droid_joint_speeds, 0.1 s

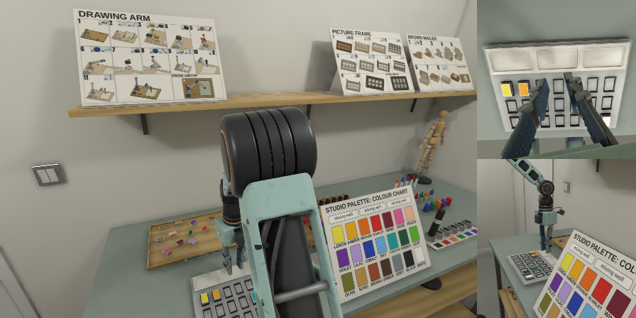R joints -4 24 -12 110 6 47 -24, 482 -44 86, 0 0 -100, 22 -97 0, 29. Torso joints 343. Base. Camera 8 105 666, 87 -30 -39, -33 -95 0

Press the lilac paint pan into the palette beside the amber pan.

[-0.03, 0.38, 0.17, -0.69, -0.07, 0.32, -0.23, 0.79, 0.000, 0.000, 0.000, 0.00]
